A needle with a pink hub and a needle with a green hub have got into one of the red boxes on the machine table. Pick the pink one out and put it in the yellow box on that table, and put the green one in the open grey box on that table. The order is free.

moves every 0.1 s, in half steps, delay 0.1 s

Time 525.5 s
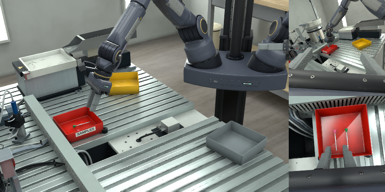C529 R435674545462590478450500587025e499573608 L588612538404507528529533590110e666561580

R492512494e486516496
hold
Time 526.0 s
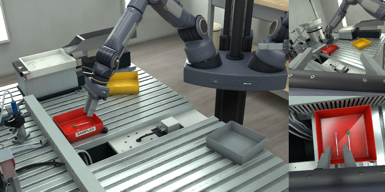C529 R434676544462590478450500587025e495578606 L588612538404507529529533590110e666561580

R499514496e487516497
R494528490500498500500e478528495
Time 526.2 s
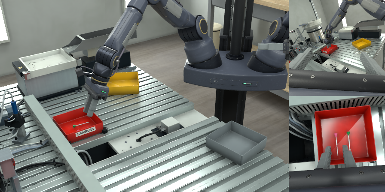C529 R433676543462590478450500587025e495578606 L588612538404507529529533590110e666561580

R487542485e468542493
R485548482e467548491
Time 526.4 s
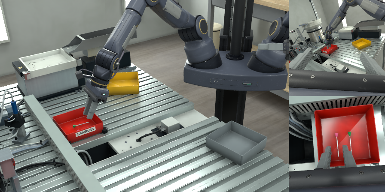C529 R433680542462590478450500586025e493581606 L588612538404507529529533590110e666561580

R486542486498500501500e471546493
R487532490e481536493
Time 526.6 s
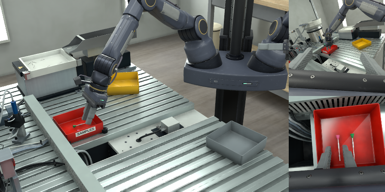C529 R431685540462590478449500586025e489585605 L588612538404507529529533590110e666561580

R489520493e491524492
R495514497
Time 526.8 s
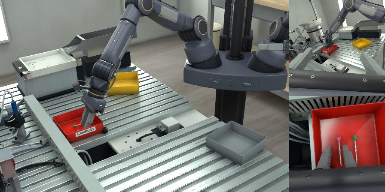C529 R429689539462590478449500586025e487590604 L588612538404507529529533590110e666561580

R499506498
hold
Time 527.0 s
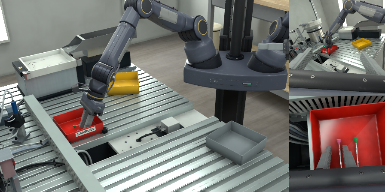C529 R429690538462590477449500586025e486591604 L588612538404507529529533590110e666561580

R501498502
R501498502500500500474
